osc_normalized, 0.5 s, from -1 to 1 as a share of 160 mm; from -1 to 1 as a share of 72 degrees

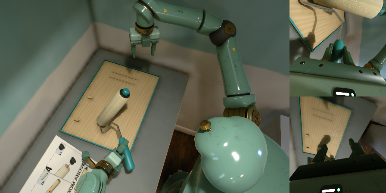R 562 -312 302, 0 0 -100, -75 -66 0, 70. L 447 23 133, 6 -91 -42, -35 -41 84, 31. Base. Camera 271 217 911, 24 -48 -84, -86 -51 5

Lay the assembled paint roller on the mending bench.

[0.000, 0.000, 0.000, 0.000, 0.000, 0.000, -0.27, 0.012, 0.094, -0.157, 0.161, -0.143, -0.029, 0.61, 0.000, 0.000, 0.000]
